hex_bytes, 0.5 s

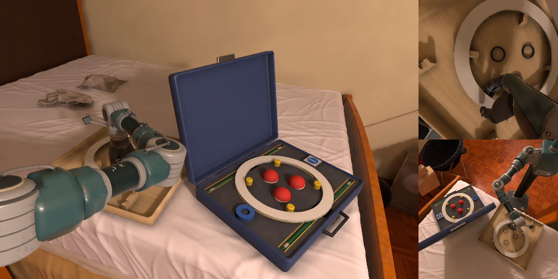R -302 619 737, -4 74 -67, 5 67 74, 27, tips 15 26 124, 24 68 126, 6 68 125, -10 40 66, -21 39 60. Base. Camera 648, 2 53 85, 100 -4 0

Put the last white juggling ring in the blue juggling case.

7FB808807800800800DFA7FE8587FF7FF7867FF80079A805800800800800800800800800800
